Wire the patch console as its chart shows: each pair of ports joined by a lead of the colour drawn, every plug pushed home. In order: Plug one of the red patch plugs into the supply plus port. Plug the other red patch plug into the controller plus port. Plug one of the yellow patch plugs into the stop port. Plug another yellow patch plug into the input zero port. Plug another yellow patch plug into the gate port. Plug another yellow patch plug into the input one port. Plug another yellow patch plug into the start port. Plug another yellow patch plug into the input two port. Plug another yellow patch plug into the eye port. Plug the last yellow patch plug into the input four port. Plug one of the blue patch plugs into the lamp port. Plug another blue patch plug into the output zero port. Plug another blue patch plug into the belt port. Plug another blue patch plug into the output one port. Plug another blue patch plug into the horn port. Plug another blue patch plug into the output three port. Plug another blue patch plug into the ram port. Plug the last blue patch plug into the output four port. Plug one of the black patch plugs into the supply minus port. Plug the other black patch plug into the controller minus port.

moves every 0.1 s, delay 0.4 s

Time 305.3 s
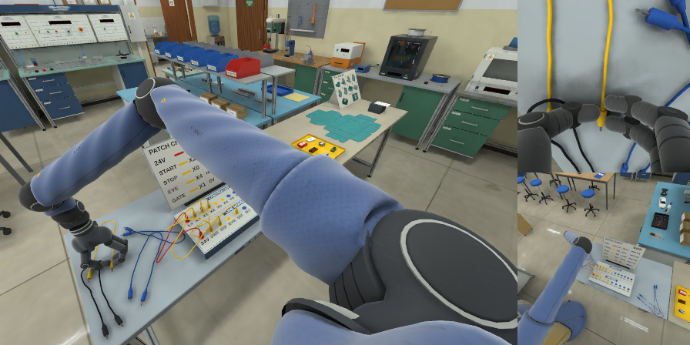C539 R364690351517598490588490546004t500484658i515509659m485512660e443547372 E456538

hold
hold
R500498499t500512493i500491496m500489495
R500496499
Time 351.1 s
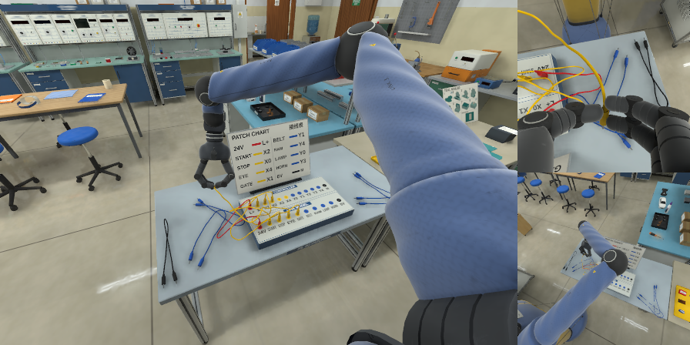C539 R460636398493591459400492498002t500488658i515510659m485514661e560522388 E477538

R554497516480523507500
R553505517481523509500
R551512518483522511500
R548517518484521512500
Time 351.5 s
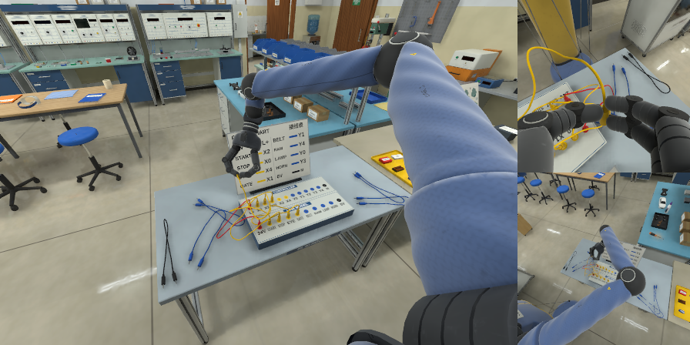C539 R482629405472574439406493535002t500488659i515510659m485515662e584527385 E477538

R545518516486520512500e551546472
R542518514488520512500e553539466
R538516511490518512500e548535465
R532517508493515510500e539531470
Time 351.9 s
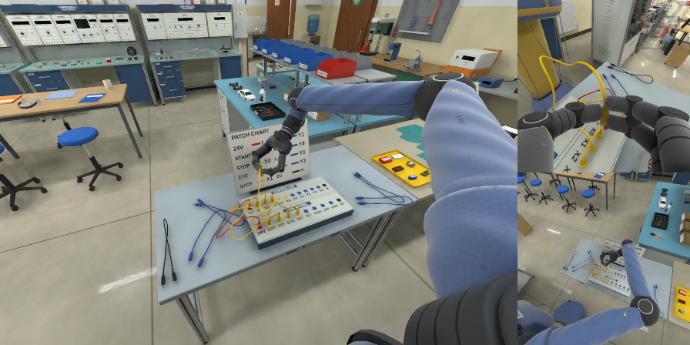C539 R504631413442551436424495565003t500488659i515510659m485515662e612546377 E477538

R524518507495513508500e530529474
R520519507495512508500e524530477
R518526506496510507500
R515534504498508506500
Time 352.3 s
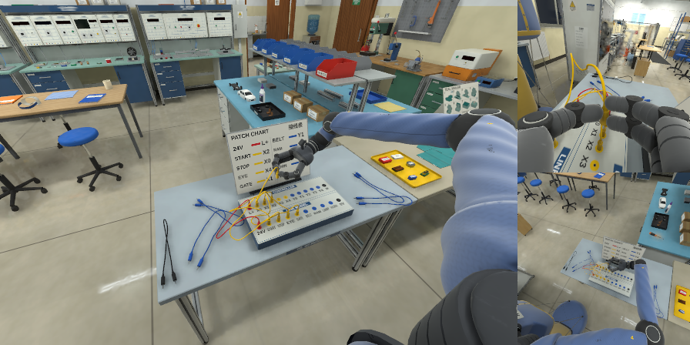C539 R520639420420529448445496583003t500488659i515510659m485515662e634563364 E477538

R508534502499506504500
R503530500
R500522498t500513492i500492496m500485492
R499513498t500511493i500494496m500487493
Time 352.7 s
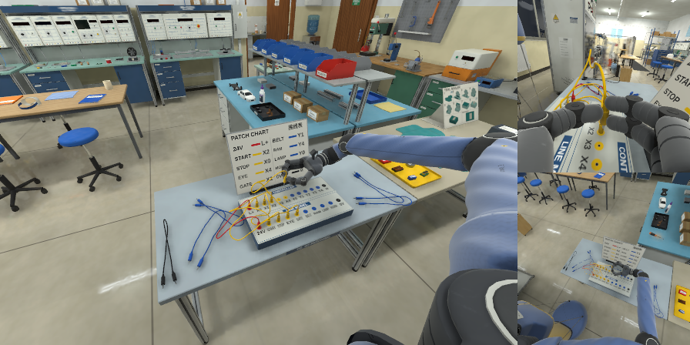C539 R528649424411518458457497590003t500488659i515510659m485515662e644574355 E477538

R500506498t500510494i500494497m500487494
hold
hold
hold
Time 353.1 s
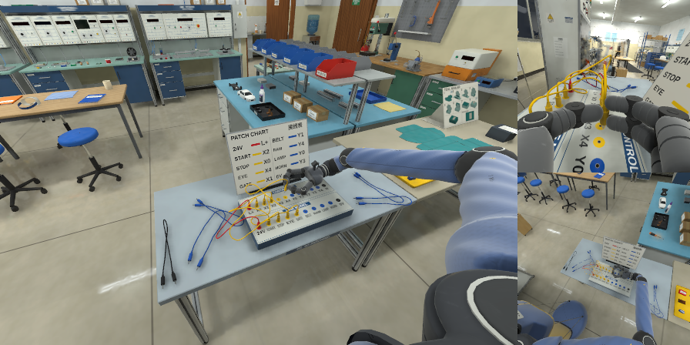C539 R530661424409515462461497592003t500487659i515510659m485515662e643583353 E477538

hold
hold
R499497498
hold
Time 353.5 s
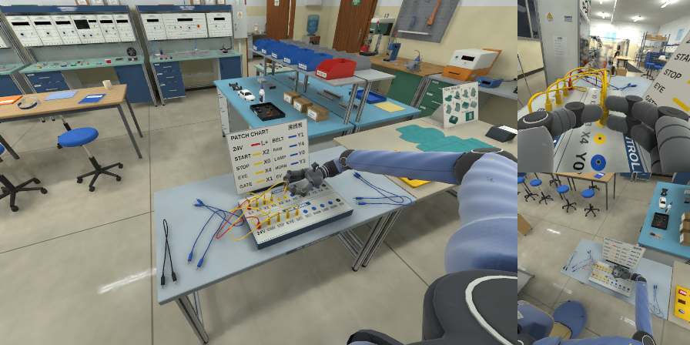C539 R530663424409515462461497592003t500487659i515510659m485514662e643584353 E477538

hold
hold
hold
hold
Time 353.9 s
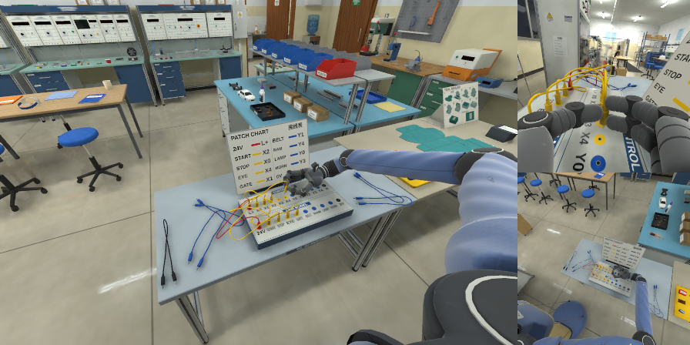C539 R530662424409515462461497592003t500487659i515510659m485514662e643584353 E477538

hold
hold
hold
hold
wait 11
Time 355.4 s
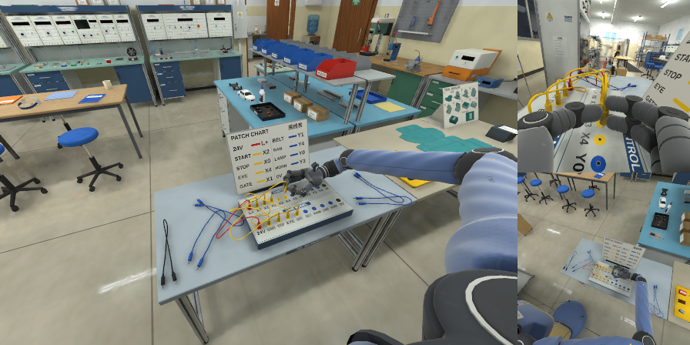C539 R530662424409515462461497592003t500487659i515510659m485514662e643584353 E477538

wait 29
R500500498500500499500
R500502498501500497500
R499503497502500494500
R499503497502500492500
R500503497502500493500t500511493i500493496m500487493
R500502498502500495500
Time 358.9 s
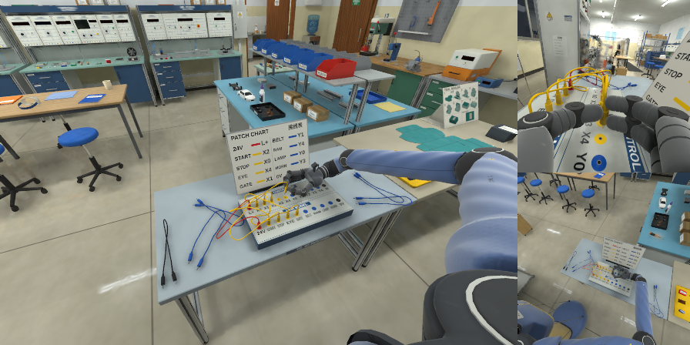C539 R530663424409516462461497592003t500487659i515510659m485514662e643583353 E477538

R499500499501500497500i500494496
hold
hold
hold
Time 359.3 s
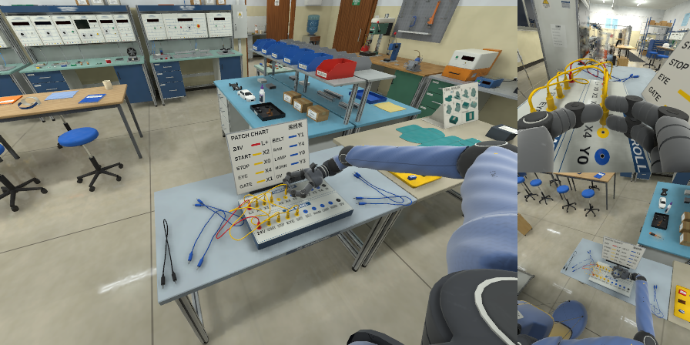C539 R530665423411526463461499592003t500487659i515510659m485514662e644579354 E477538

hold
hold
hold
hold
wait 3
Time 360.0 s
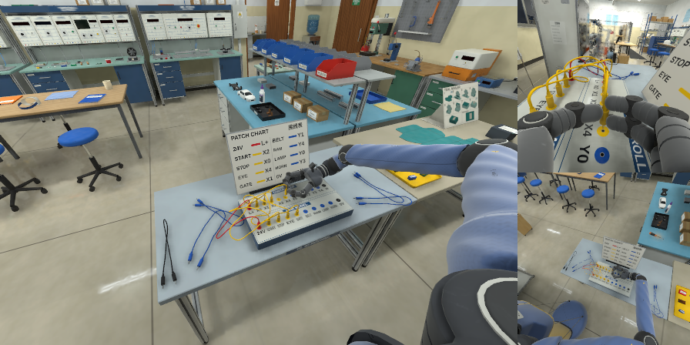C539 R530666423411528463461499592003t500487659i515510659m485514662e643578355 E477538

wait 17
R499500499500501499500
R499501499499501498500
R499502499500501498500
R499502499e497499504
R499502498
R499501499500500500500
R500502498
R500501498
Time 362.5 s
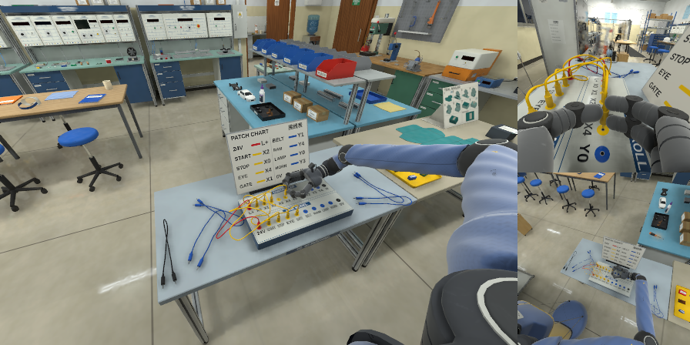C539 R530667424411529464462500593003t500487659i515510659m485514662e644578355 E477538

Ri500493496
R500500498t500513492i500492495m500486492
Rt500514491i500491495m500484491
Rt500515491
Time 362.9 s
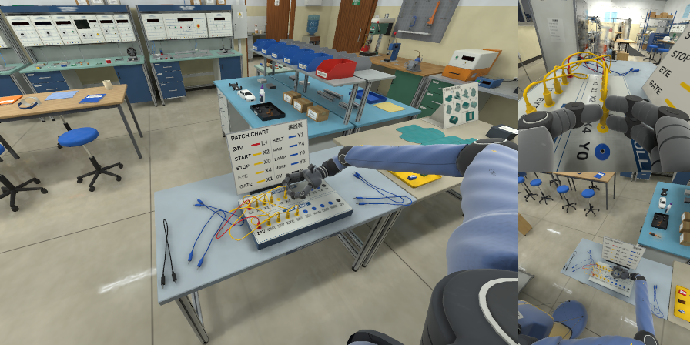C539 R530668424412529464462500593003t500487659i515510659m485514662e643578355 E477538

Ri500490494
R499501498t500515490
R499504497
R499505497
R499505497
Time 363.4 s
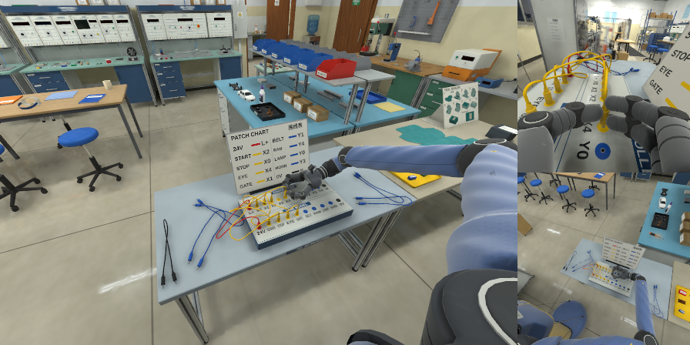C539 R530669424411529464462500593003t500487659i515510659m485515662e643578355 E477538

R499506498
R499508498499500499500
R499508498
R499508498
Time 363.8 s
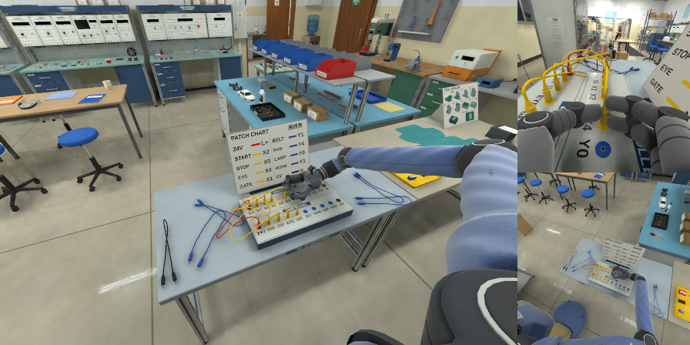C539 R530670424411529464462500593003t500488659i515511660m485515662e643579355 E477538

R500499499500500500500
R499499498
R499499498
hold
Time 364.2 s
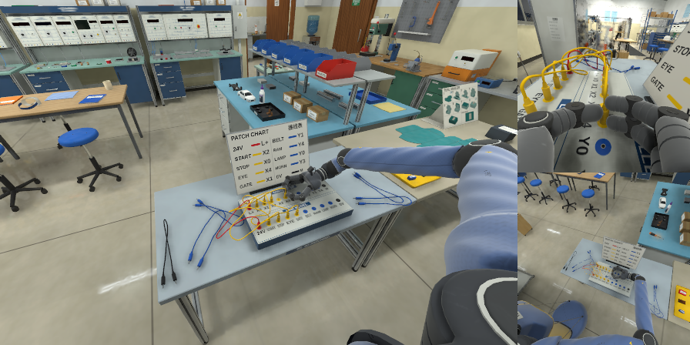C539 R530671424412530464462500592003t500487659i515510659m485515662e642579356 E477538

hold
hold
hold
R499499497t500512492i500492496m500486492
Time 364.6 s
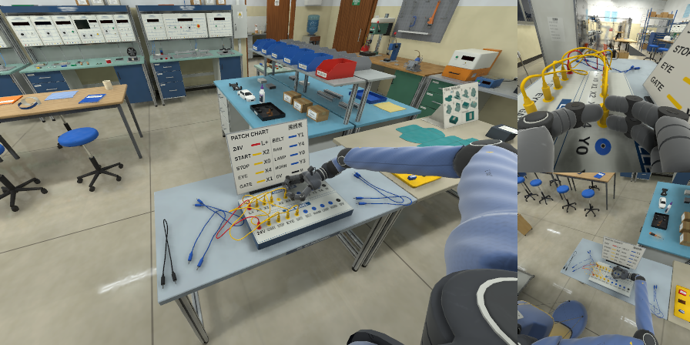C539 R530671424412530464462500593003t500487659i515510659m485514662e642579356 E477538

Rt500503496i500500498m500495495
Rt500493499i500508500m500504497
Rt500490500i500511501m500506498
Rt500489501i500511502m500507499
Rt500494500i500506501
Rt500499500i500502500m500502500
hold
R501497500i500499500
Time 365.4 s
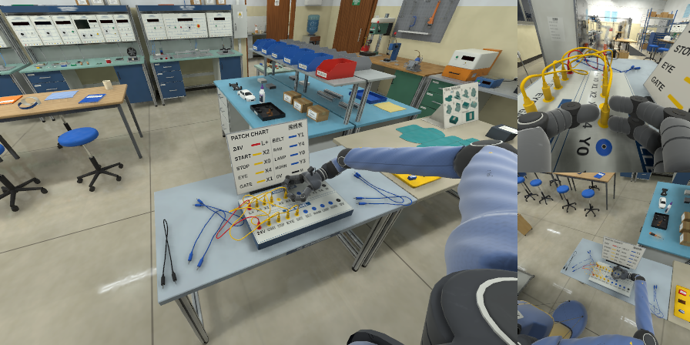C539 R530671423412530464462500592015t500480658i515518659m485518660e642579355 E477538

R503496501
R507494502
R511492503
R516486506500500499500
R520478507500500498500
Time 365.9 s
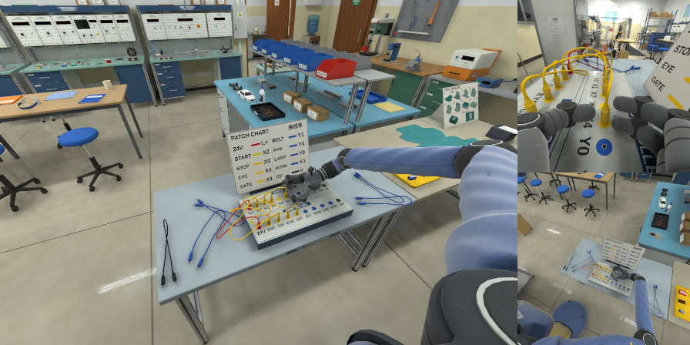C539 R530671423412529464462500593021t500478659i515522660m485521660e642579355 E477538

R522468507501500496500
R523459509502500495500e504479500
R522453509503499494500e500480500
R519451506503499493500
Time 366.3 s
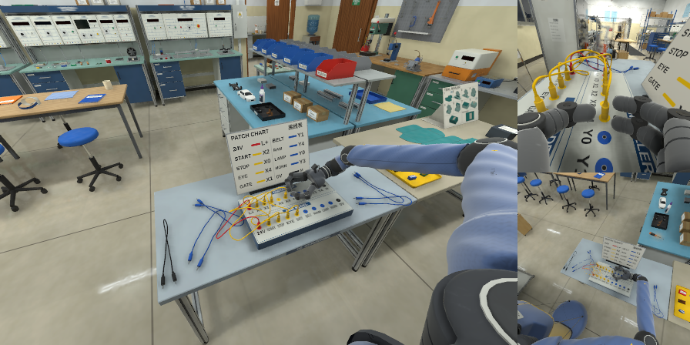C539 R535668425412530464462500593021t500478659i515521660m485521660e643577355 E477538

R517451505502499493500
R517452505502498493500
R514456506502498494500
R509467505502499495500
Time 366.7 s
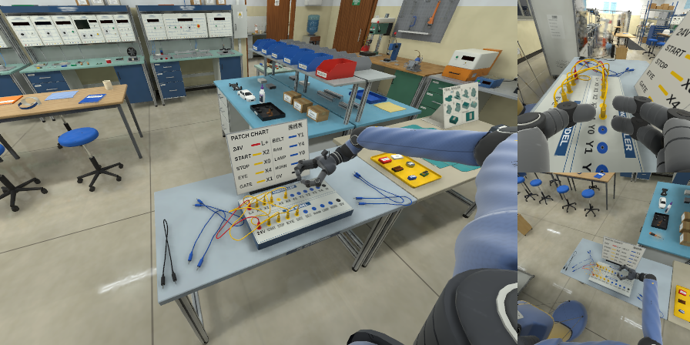C539 R545652430414537466463500593021t500478659i515521660m485521660e648568352 E477538

R505479502
R501489500
hold
R498499498500499499500
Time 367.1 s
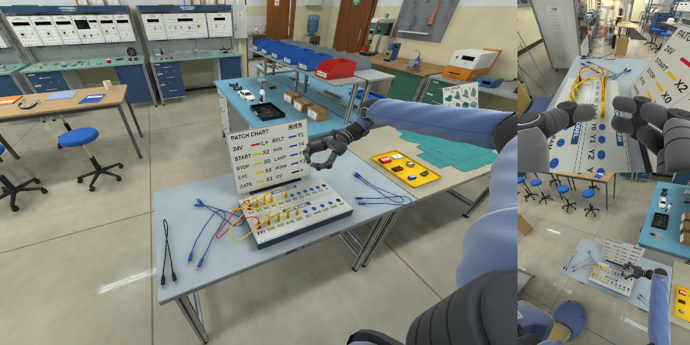C539 R553632433418546467463500593021t500478659i515521660m485521660e650557351 E477538

hold
R499498498
B501500498
B505501489
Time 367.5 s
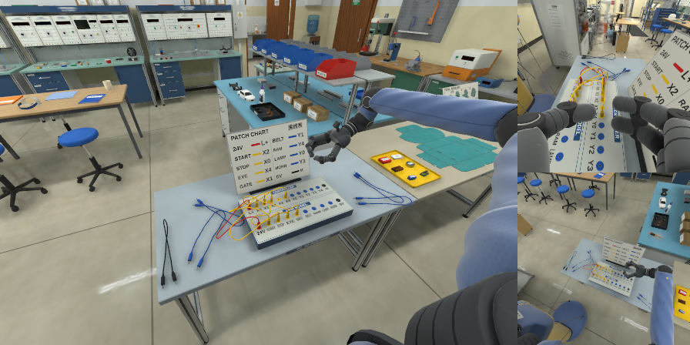C539 R555627434419548467463500593021t500478659i515521660m485521660e649554351 E477538

B511502474
B518503458
B524504445
B527505438
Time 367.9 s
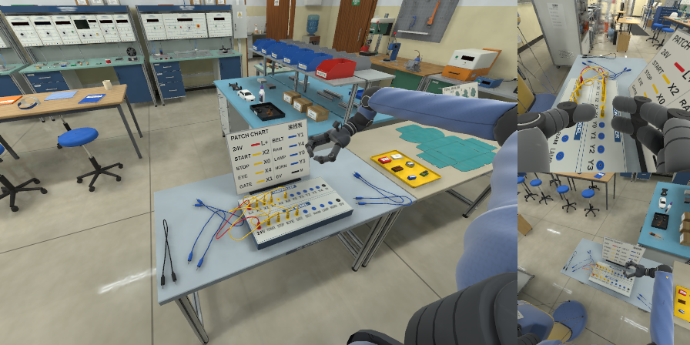C539 R555627434419549467462501593021t500478659i515521660m485521660e648553352 E477538

B527505436
B526504438
B523503447
B517503460
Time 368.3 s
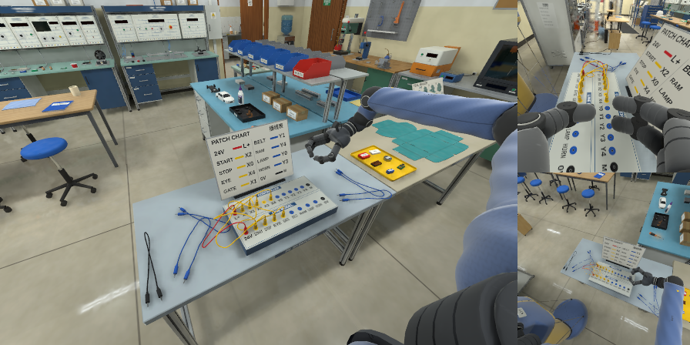C539 R555627434420549467462501592021t500478659i515521660m485521660e648553352 E477538

B510502476
hold
hold
hold
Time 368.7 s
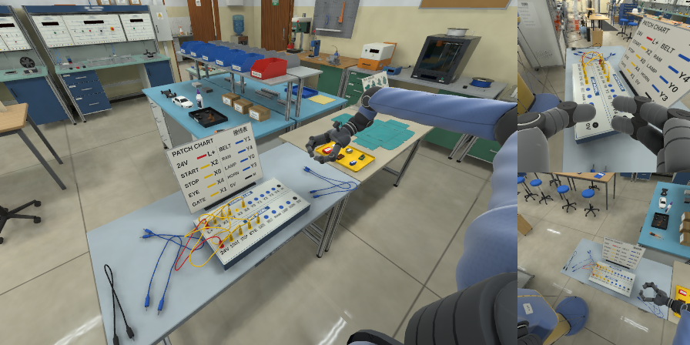C539 R555627434419549467462501593021t500478659i515521660m485521660e649553352 E477538

hold
hold
R499500499502500497500t500492500i500508500m500507500
R499501499504500493500t500485503i500516505m500516505
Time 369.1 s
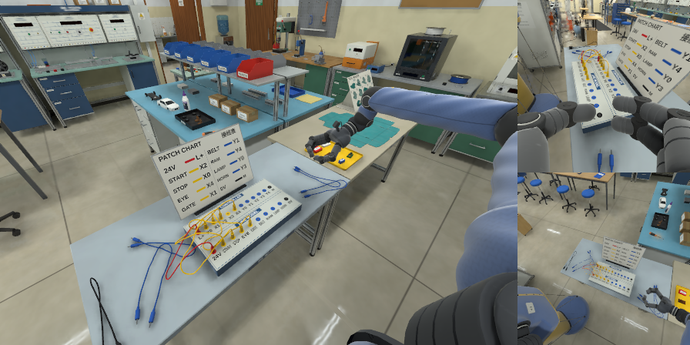C539 R555627434419549467462500593021t500478659i515521660m485521660e649553351 E477538

R499503499507500487500t500482510i500524517m500523517
R499506500509500481500t500477517i500519515m500518515
R498508501512501476500
R498510503514500473500i500507504m500507504
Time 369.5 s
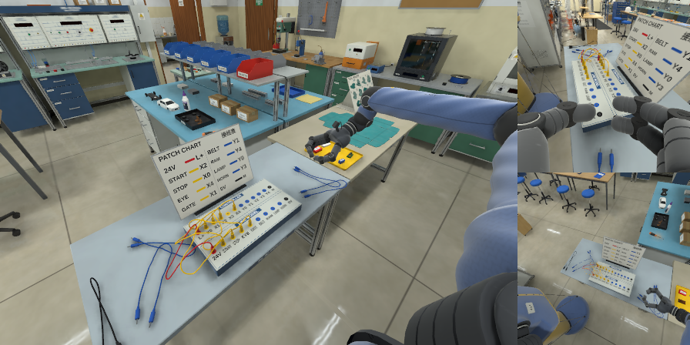C539 R555627434420551467462500593023t500476659i515522660m485523660e649553352 E477538

R498511503515499472500t500496503e489483509
R497512503515497472500t500499500
R498512502515493474500
R498511501515489477500t500501499
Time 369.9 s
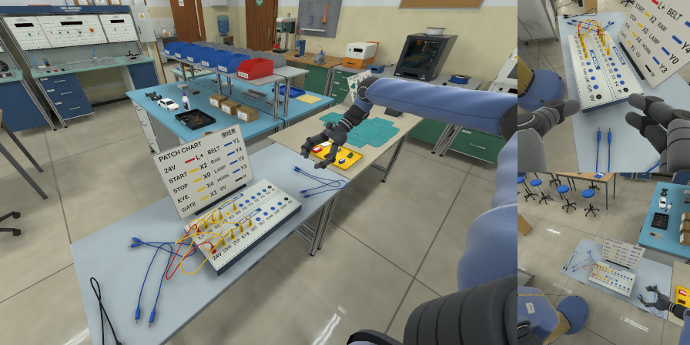C539 R555632435436573476462498593072t500451674i515546676m485545675e649549351 E477538

R498510501515484480500e480479514
R498509500514480483500e483479511
R499508499512477487500e489489507
R500509498509474491500
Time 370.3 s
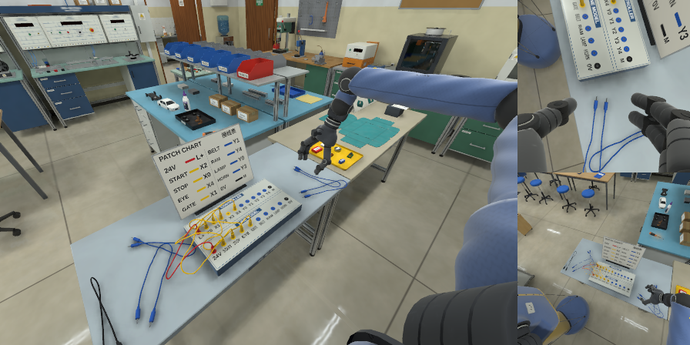C539 R556637437467594490458494591081t500447677i515551678m485551678e644542356 E477538

R501507499507471495500
R501505500505470498500
R500505500504470499500
R500505500504470499500
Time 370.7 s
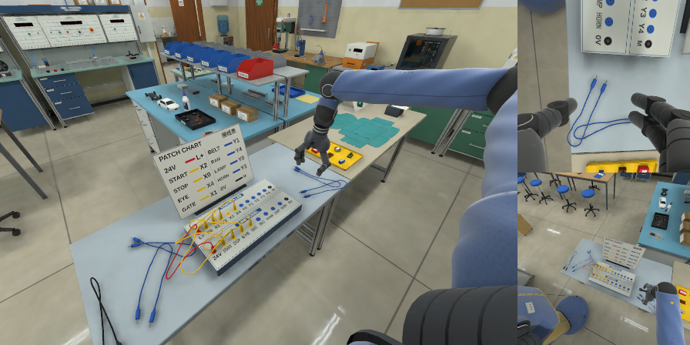C539 R556643439495600508430491571080t500448676i515551678m485551678e638535359 E477538

R500505501504470499500
R501505501503469500500
R501504501502469501500
R501504501502470501500
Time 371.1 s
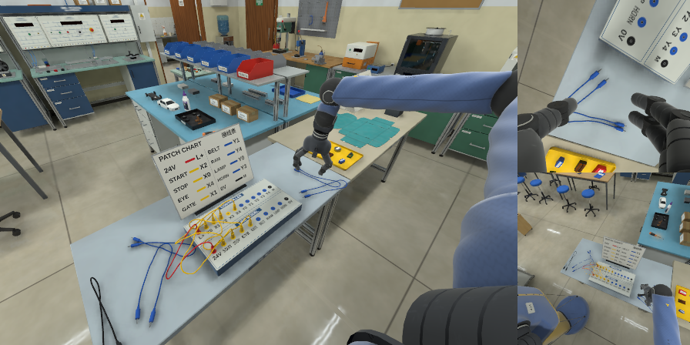C539 R557647439495599514406490532080t500448676i515551678m485551678e640537358 E477538

R501504501502469501500e501501499
R501504501501469500500
R500504501500469500500
R500506501500469500500
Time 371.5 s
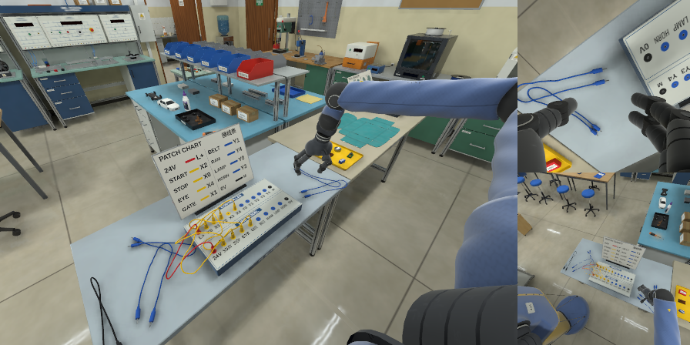C539 R557649440488598514402490485080t500448676i515551678m485551678e644540355 E477538

R501505501500469500500
R501504501500469500500
R500504501500469500500
R499504501500468500500
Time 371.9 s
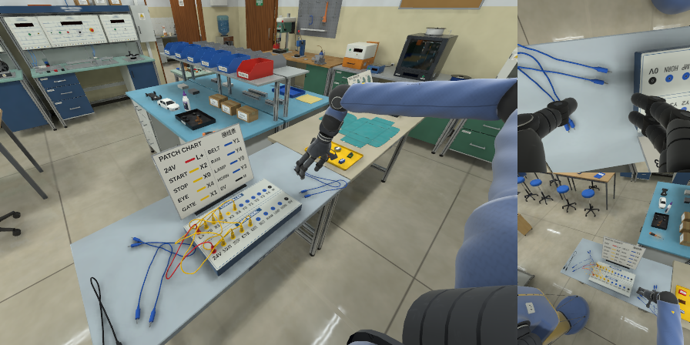C539 R557652441482598508419490442080t500448676i515551678m485551678e643539356 E477538

R500505501500469500500
R500505502501469500500e483504514
R500505502501469500500e481505515
R500507501500470499500
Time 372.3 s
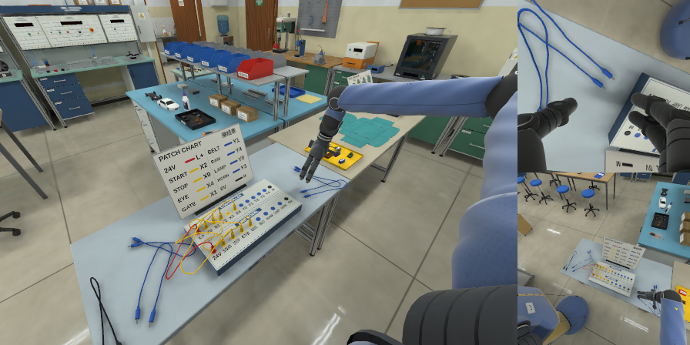C539 R558655442480598499456490411080t500448676i515551678m485551678e638539359 E477538

R499514501500474499500
R499522500500479500500
R499528500500486500500
R500530500501493499500
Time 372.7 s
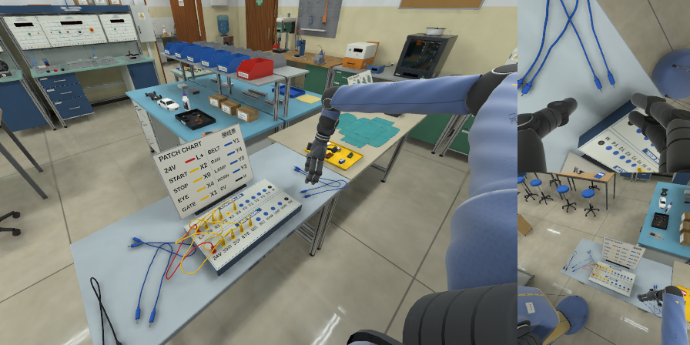C539 R558658443482598490502490401080t500448676i515551678m485551678e632539365 E477538

R499525499501497500500e494522506
R500517498e498520503
R500508498e498510502
Re498506502
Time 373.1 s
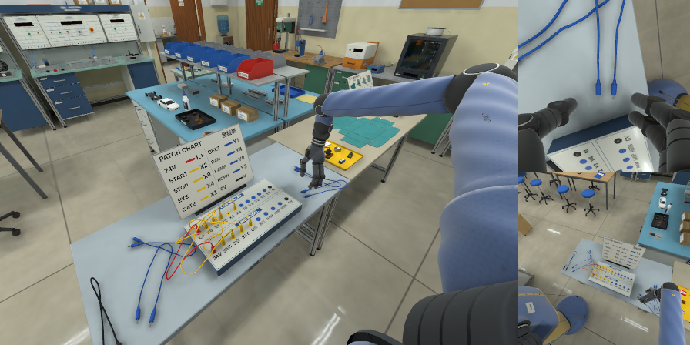C539 R558668444487598484534489407080t500448676i515551678m485551678e624541371 E477538

hold
hold
hold
R500498499
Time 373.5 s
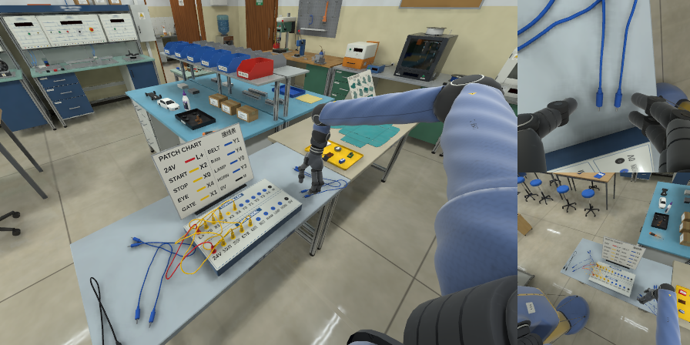C539 R558676444487598484537490408080t500448676i515551678m485551678e622546372 E477538

R501498499
hold
R501497499
hold
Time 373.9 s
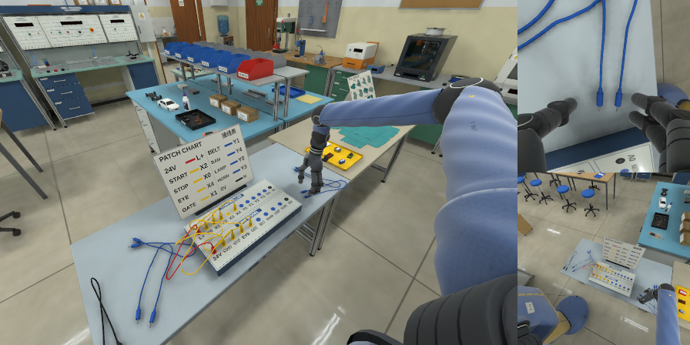C539 R558677444487598484537490407080t500448676i515551678m485551678e623548372 E477538

hold
hold
Rt500508495i500492495m500492495
Rt500512488i500488488m500488488
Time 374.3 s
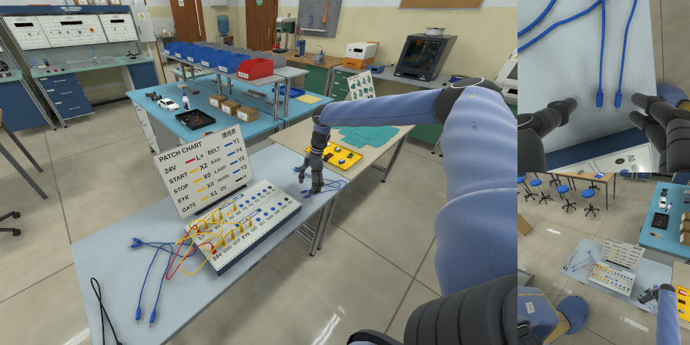C539 R558677444487598484537490407080t500448676i515551678m485551678e623547372 E477538

Rt500512486i500487485m500487485
Rt500512487i500488487m500488487
Rt500509493i500489493m500489493
Ri500490497m500490497
Ri500494499m500494499
Rt500502500i500494500m500495500
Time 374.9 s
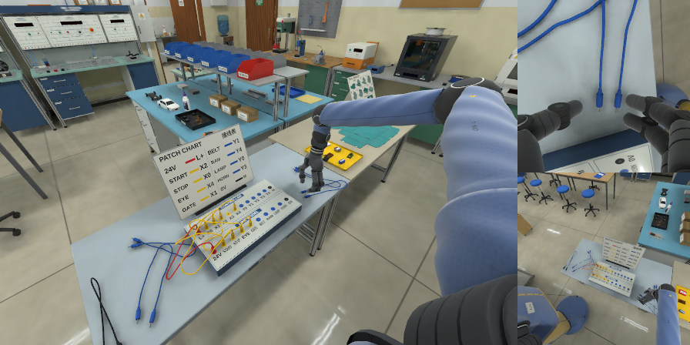C539 R559677444487598484537490407056t500460666i515538667m485538667e623547372 E477538

Rt500505500i500495500m500495500
Rt500507500i500495500
Rt500505500m500497500
Rt500504500
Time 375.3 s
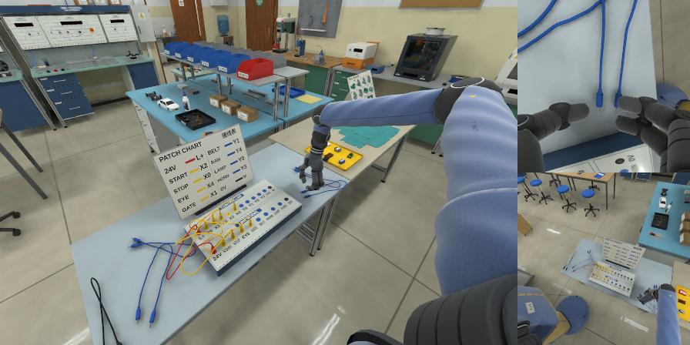C539 R559677444487598484537490407035t500469659i515527660m485526660e623547372 E477538

Rt500499500
Rt500502498i500497499m500497499
R499500499t500500499i500499500m500499500
R499504499t500502500i500501500
